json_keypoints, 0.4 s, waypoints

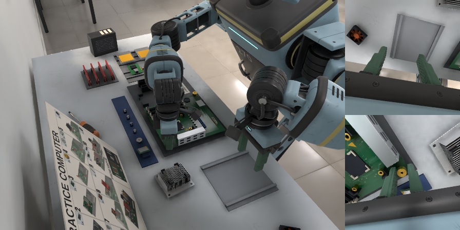R 505 137 43, 0 0 -100, 34 94 0, 21. L 383 374 172, 0 0 -100, 1 -100 0, 60. Base. Camera 739 734 732, -29 -69 -66, -92 40 -2
{"right": {"points": [504.9, 136.3, 162.8, 497.9, 117.4, 42.7, 512.0, 156.1, 42.8]}, "left": {"points": [382.4, 374.2, 292.1, 383.1, 334.0, 172.2, 382.6, 414.3, 172.1]}, "base": [0.0, 0.0, 0.000]}

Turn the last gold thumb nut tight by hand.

{"right": {"points": [503.8, 136.5, 162.8, 486.4, 128.2, 42.6, 523.6, 145.7, 43.0]}, "left": {"points": [382.8, 374.1, 292.1, 382.8, 334.0, 172.1, 382.7, 414.3, 172.1]}, "base": [0.2, 0.3, 0.000]}
